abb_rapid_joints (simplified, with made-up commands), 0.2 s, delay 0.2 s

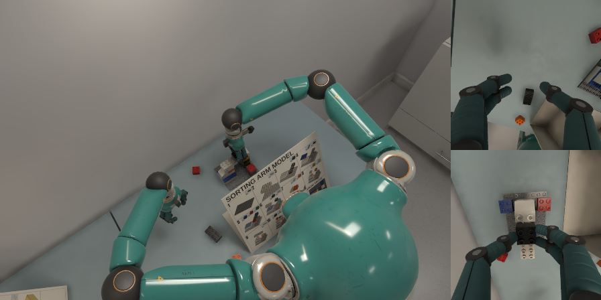R joints 118 36 -94 87 -73 75 75, 488 4 939, 0 1 -100, -100 6 0, 25, tips 0 -21 144, 12 22 146, -12 21 146. L joints 124 88 -112 115 -75 71 -25, 433 315 953, 0 0 -100, 34 -94 0, 46, tips 0 32 146, 12 -31 147, -12 -31 147. Torso joints 449. Base. Camera 4 304 1932, 46 -24 -86, -59 -80 -9
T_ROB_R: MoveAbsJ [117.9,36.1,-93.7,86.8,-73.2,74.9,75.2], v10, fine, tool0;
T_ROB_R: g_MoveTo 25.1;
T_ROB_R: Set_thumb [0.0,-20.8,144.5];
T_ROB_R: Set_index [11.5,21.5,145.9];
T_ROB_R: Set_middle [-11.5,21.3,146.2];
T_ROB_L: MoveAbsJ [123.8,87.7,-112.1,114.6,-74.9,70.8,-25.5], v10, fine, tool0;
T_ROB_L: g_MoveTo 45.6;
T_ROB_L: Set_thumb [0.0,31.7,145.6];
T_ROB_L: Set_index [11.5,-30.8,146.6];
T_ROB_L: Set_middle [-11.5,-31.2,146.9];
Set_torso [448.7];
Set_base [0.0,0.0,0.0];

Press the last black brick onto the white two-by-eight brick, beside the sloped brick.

T_ROB_R: MoveAbsJ [118.0,36.4,-93.9,87.3,-73.4,75.1,74.9], v20, fine, tool0;
T_ROB_R: g_MoveTo 10.5;
T_ROB_R: Set_thumb [0.0,4.8,132.7];
T_ROB_R: Set_index [11.5,0.8,138.1];
T_ROB_R: Set_middle [-11.5,-0.5,138.2];
T_ROB_L: g_MoveTo 45.2;
T_ROB_L: Set_thumb [0.0,31.7,145.7];
T_ROB_L: Set_index [11.5,-30.1,146.6];
T_ROB_L: Set_middle [-11.5,-31.1,147.0];
